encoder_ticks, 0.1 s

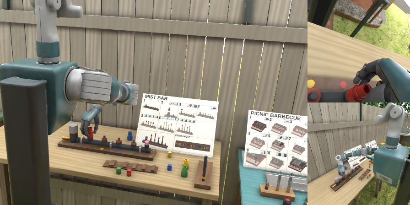R joints 72 5 -91 47 113 -88 -112, 526 62 85, 0 0 -100, -87 49 0, 36, tips 15 21 125, 24 72 125, 7 73 125, -10 40 66, -21 39 60. Torso joints 820. Base. Camera -869 -568 745, 93 20 -30, 22 -97 5
2865,2106,1013,2584,3338,1042,774,36,15,21,125,24,72,125,7,73,125,-10,40,66,-21,39,60,820,0,0,2048

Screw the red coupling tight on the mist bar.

2865,2106,1013,2584,3338,1043,775,32,15,26,125,23,69,126,7,70,126,-10,40,66,-22,39,59,820,0,0,2048
